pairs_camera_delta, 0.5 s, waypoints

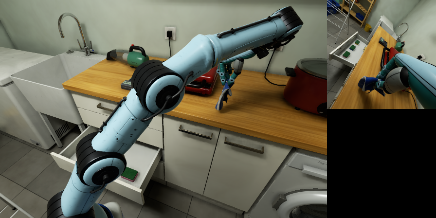R 266 -118 713, 8 72 69, -84 -33 44, 0, tips 18 45 149, 26 62 150, 5 62 149, -15 57 144, -33 60 130. Camera 1000, -2 -78 -62

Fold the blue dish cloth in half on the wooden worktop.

position x=+0 y=+0 z=+0 thumb thumb_x=+1 thumb_y=+20 thumb_z=-7 index index_x=-2 index_y=-11 index_z=-4 middle middle_x=+0 middle_y=-5 middle_z=-3 ring ring_x=+0 ring_y=+0 ring_z=+0 little little_x=+0 little_y=+1 little_z=+0
